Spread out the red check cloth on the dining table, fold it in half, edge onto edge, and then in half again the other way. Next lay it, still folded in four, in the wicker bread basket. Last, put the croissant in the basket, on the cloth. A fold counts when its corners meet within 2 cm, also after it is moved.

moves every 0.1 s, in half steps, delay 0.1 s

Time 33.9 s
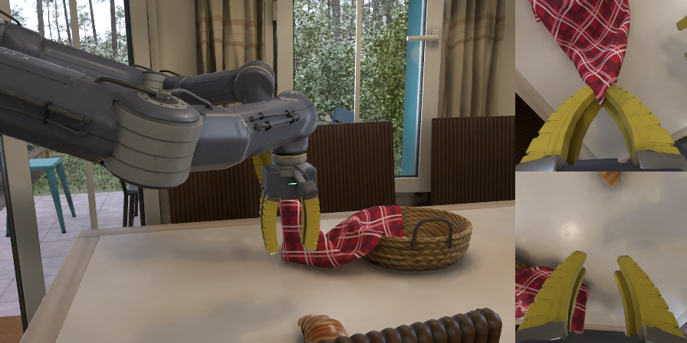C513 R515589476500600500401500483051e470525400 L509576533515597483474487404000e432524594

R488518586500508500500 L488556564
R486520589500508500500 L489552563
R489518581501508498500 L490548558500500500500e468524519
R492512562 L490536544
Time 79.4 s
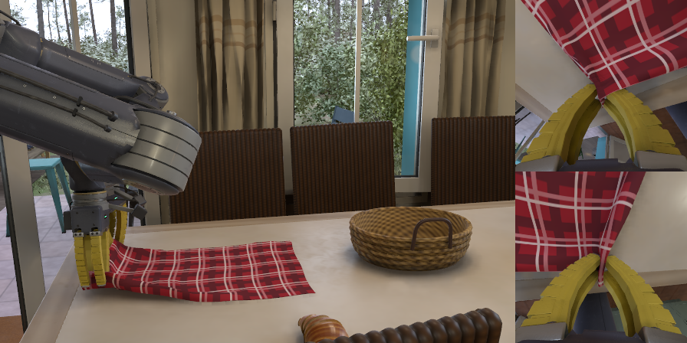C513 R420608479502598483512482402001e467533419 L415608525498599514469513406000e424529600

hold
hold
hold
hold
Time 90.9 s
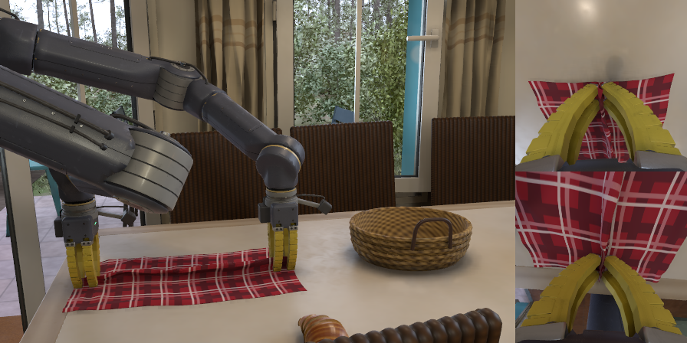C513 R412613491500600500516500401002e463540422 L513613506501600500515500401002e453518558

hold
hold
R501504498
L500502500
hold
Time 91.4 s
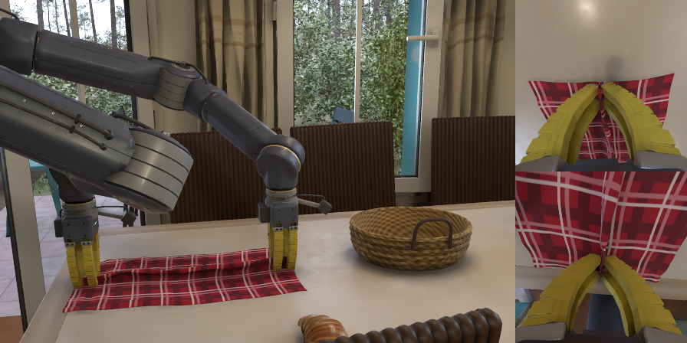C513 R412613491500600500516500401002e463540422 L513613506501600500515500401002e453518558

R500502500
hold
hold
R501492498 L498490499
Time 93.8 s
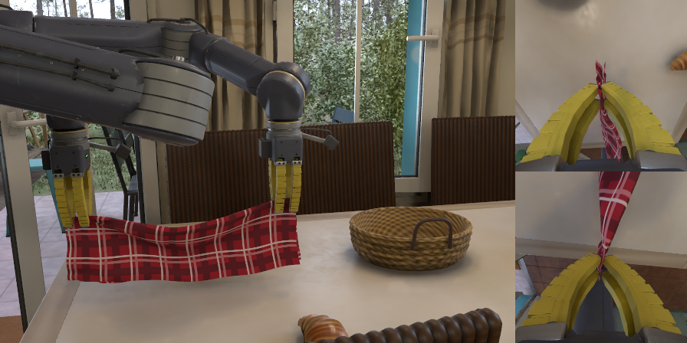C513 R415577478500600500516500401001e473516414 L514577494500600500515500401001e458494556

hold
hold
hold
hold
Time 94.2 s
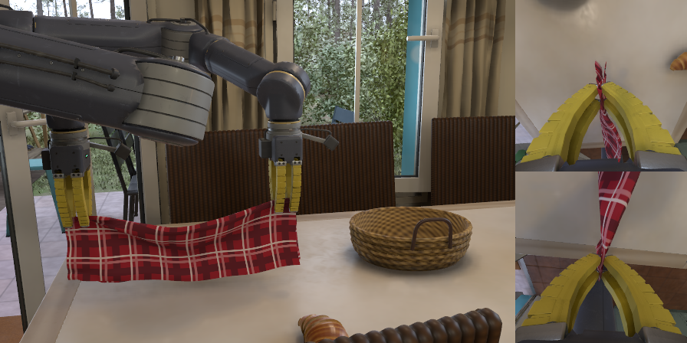C513 R415577478500600500516500401001e473516414 L514577494500600500515500401001e458494556

hold
hold
hold
hold
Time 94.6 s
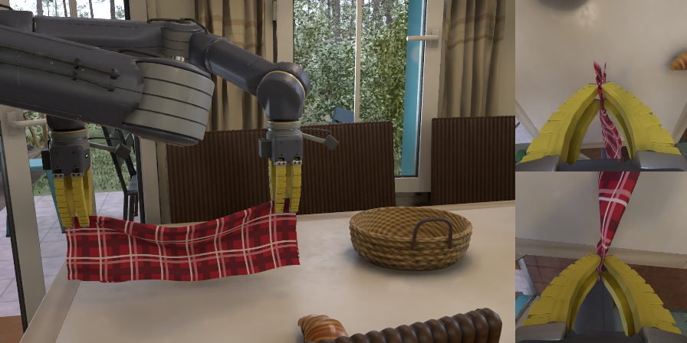C513 R415577479500600500516500401001e473516414 L514577494500600500515500401001e458494556

hold
hold
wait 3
R501504503 L499502502
R498508506 L498508506
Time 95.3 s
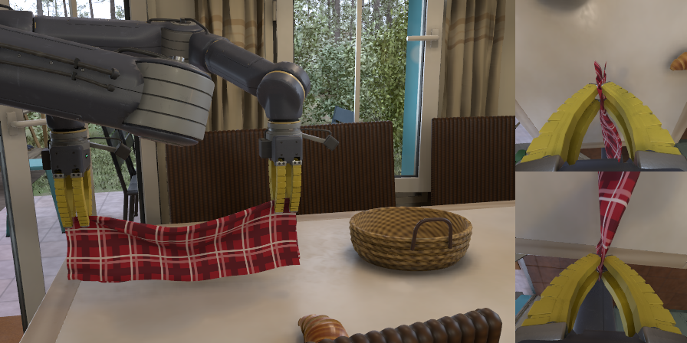C513 R415577479500600500516500401001e473516414 L514577494500600500515500401001e458494556

R495514514 L498516513
R495520521 L497522522
R494528534 L497528534
R491536545 L493534546
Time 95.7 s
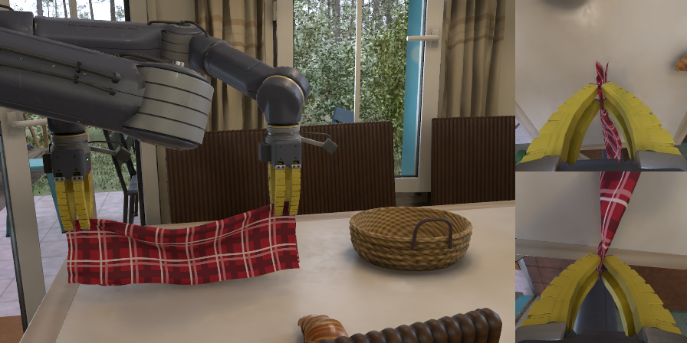C513 R415580482500600500516500401001e472519418 L513580497500600500515500401001e457497559

R487542559 L491540559
R487544569 L489546570
R487550573 L490550573
R488554571 L490556573
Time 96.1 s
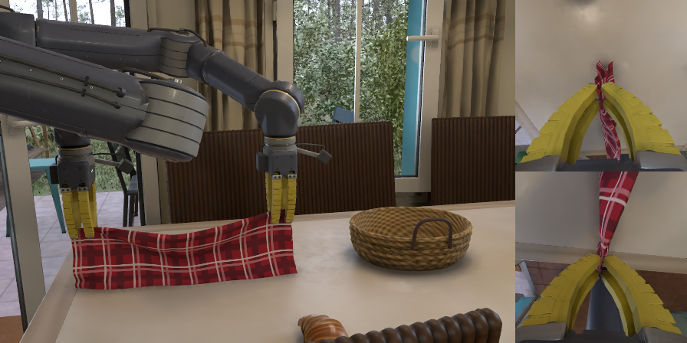C513 R413587492500600500516500401001e469524427 L512587508500600500515500401001e454500566

R485560569 L491560571
R486562570 L491562571
R487562566501500498500 L490562568
R488556564 L491556564
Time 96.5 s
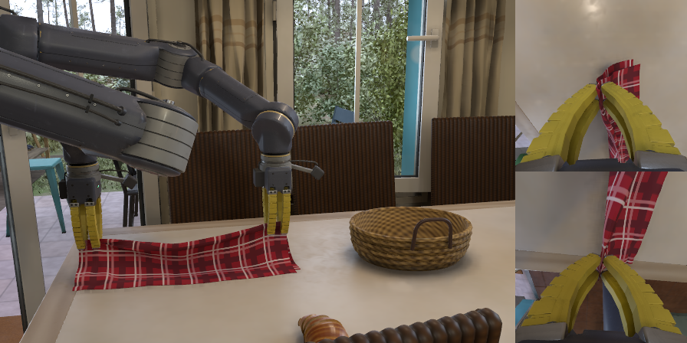C513 R410601509500600499515499401001e461534442 L510601524500600500515500401001e449509576

R488548557 L491548559
R490538551 L491540552
R493528536 L494528537
R496518524503500499515 L496518524500500500515
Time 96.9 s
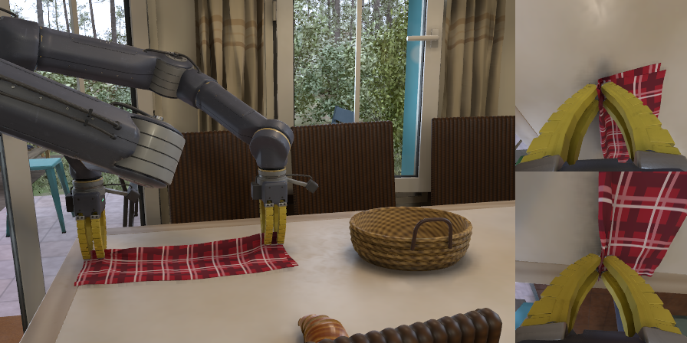C513 R408610519500600499516499401001e456538449 L508610535500600500515500401001e445513580

R498506513 L498506513
R499500509500500500532 L499500509501500498532
R499496509 L499496509
R498496511500500500527 L498496511500500500519
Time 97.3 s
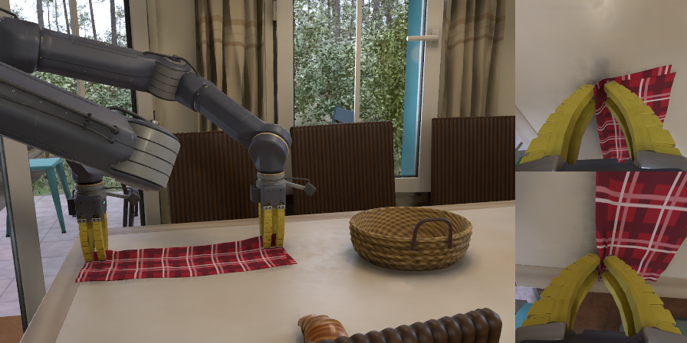C513 R407612523500600500515500401009e454540452 L508612539500600500515500401018e444514582

R497494515 L498494513
R496492517 L499492516
R497488515 L497488515
R499484512 L498484513
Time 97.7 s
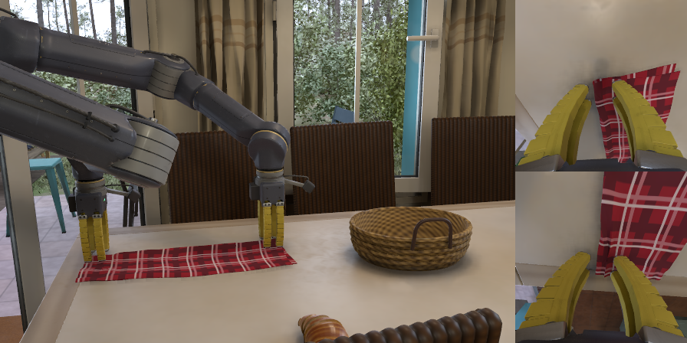C513 R407611526500600500516500401037e453539454 L507611541500600500515500401038e443513584

R500488507 L498488506
hold
hold
hold
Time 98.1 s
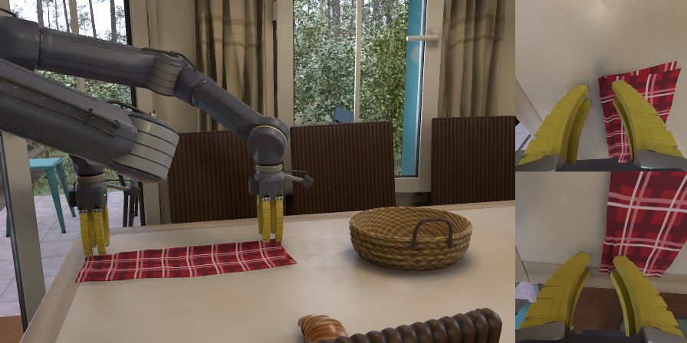C513 R407609527500600500515500401037e453538456 L507609543500600500515500401038e442512586

R498488499 L500488500
R501472496500500500503 L499474497
R505452486500496500500 L496456495500506500500
R513442470500492500500 L488448489500514500503
R525442442500482500500 L474454485500528500500
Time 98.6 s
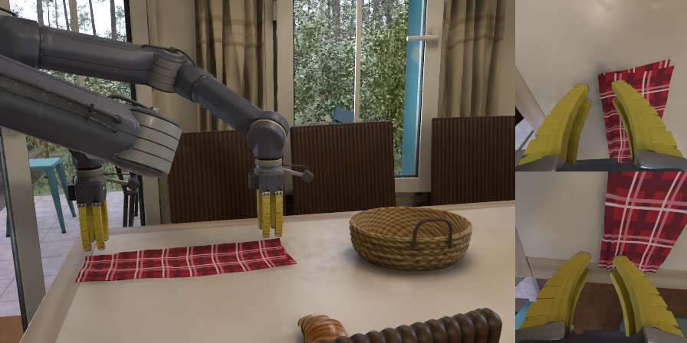C513 R407602525500600500517500402041e457532454 L507602542500600500512500401038e442506588

R535452415500472500500 L461468479500540500500
R545458398500466500500 L450482474499550502500
R548462390497464501500 L447488471499554502500
R550464387497462501500 L444490472500556500500e495474511
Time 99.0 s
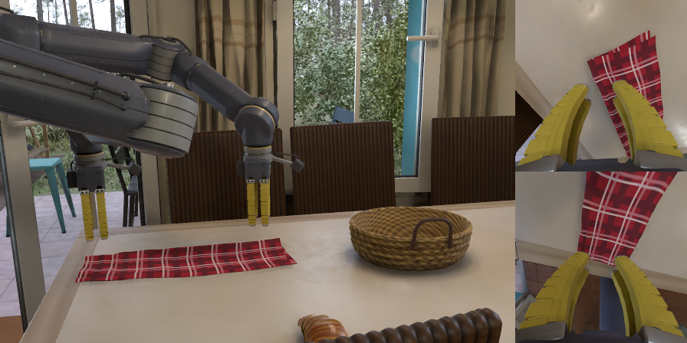C513 R413593511501600501533501406041e465524442 L500596538500600500488500401042e441502591

R551466385497462501500 L445490470500556500500
R558468389499460502500 L439494469501558503500
R564470394499458502500 L437496468501558503500
R574476398497456501500 L434500465499560502500
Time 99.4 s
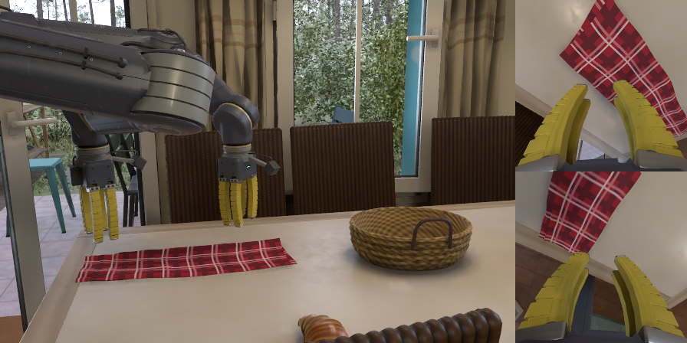C513 R423585488500600501557500418041e474511419 L488595532501600500450500414042e440497593

R580478402498456499503 L432502464499562502500
R584480407498456499500 L432502464500562500500
R585480406499454502500 L431504463500562500500
R581482408499456502500 L432502464499560502500
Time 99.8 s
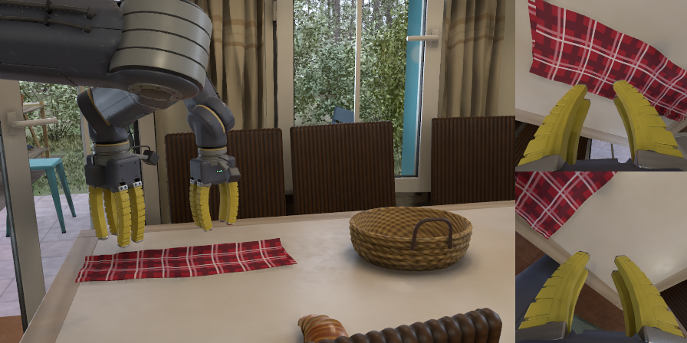C513 R439581467500600501580500440045e475497392 L474595525501600500418501443042e440494593

R576482416498458499500 L437504468501556503500
R558488435498468499500 L453502473502542501500
R540490459498478499500 L468502483500528500500
R521496480 L486502493499514502500
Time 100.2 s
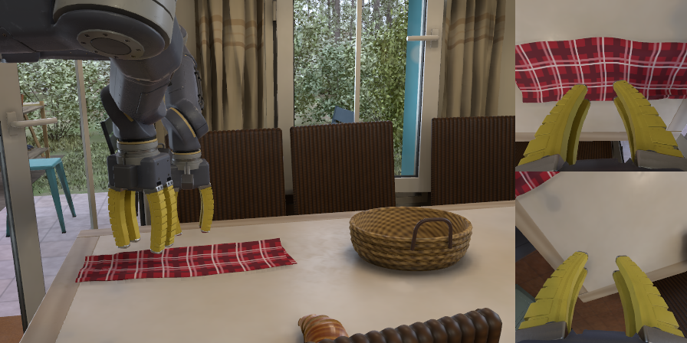C513 R454577450500600500594500465045e470486371 L461595519501600500402501478042e442492591

hold
R500500500500500500500
L500500500
hold
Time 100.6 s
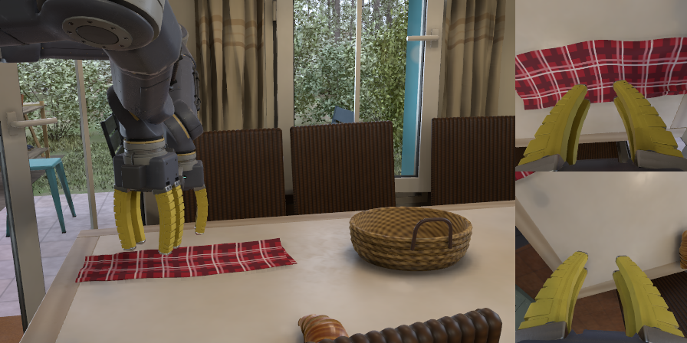C513 R456576448500600500595500469045e468484368 L460595518500600500401500485042e442492590

L500502500
L498514496
L497530493
L495550489
L496562488500498500500e510542478
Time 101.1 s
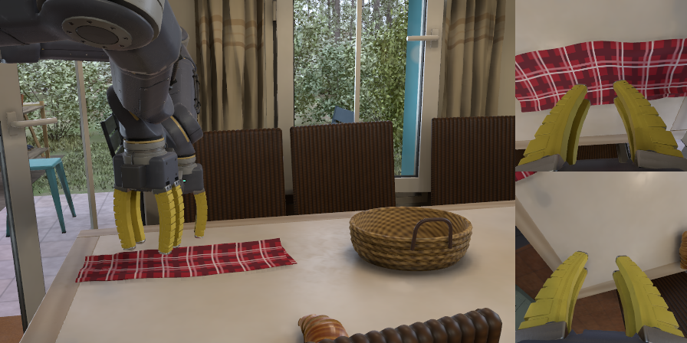C513 R456577448500600500595500469045e469484369 L459600517500600500401500484042e443497588

L497560491
L499548494
L498534499
L497524501500500500487
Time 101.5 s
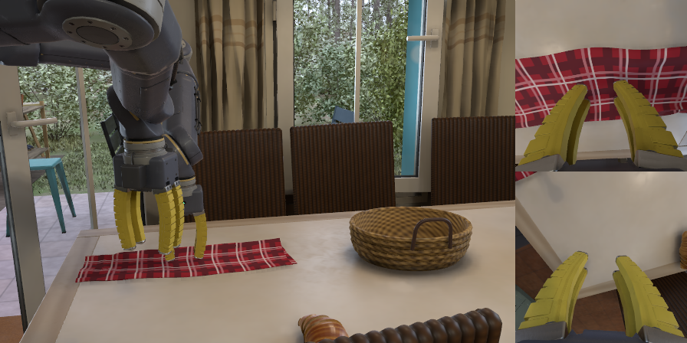C513 R456577448500600500595500469045e469484369 L459610515500600500401500484042e444503585

L502512501
L501506503500500500490
L499508504500500500490
L499508504500500500490
